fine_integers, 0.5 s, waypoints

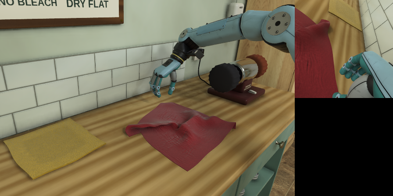R 644 -667 946, 1 1 -100, 88 47 1, 39, tips 15 20 124, 21 74 125, 4 74 125, -13 74 121, -27 77 109. Camera 710 195 1285, 0 -92 -39, -100 -2 3
64446,-66745,94623,16102,26925,138,3922,1454,1987,12422,2104,7420,12539,409,7399,12538,-1255,7419,12147,-2729,7660,10940

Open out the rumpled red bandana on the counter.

69725,-57204,97148,23882,20317,-14,4660,1494,1603,12423,2102,7802,12535,411,7774,12535,-1253,7864,12141,-2720,7998,10926
